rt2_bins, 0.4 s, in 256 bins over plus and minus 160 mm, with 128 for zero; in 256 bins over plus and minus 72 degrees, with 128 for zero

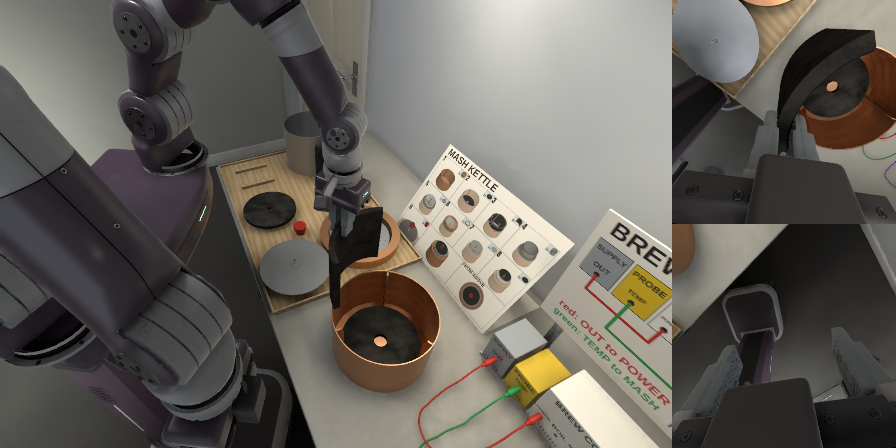R 323 -283 362, 0 0 -100, 0 -100 0, 94. L 411 121 299, -1 1 -100, 88 -47 -1, 15. Base. Camera 453 -404 819, -7 71 -70, 99 10 0

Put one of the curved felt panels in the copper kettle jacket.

0 128 128 128 128 128 128 0 138 107 127 128 128 121 231 128 128 128
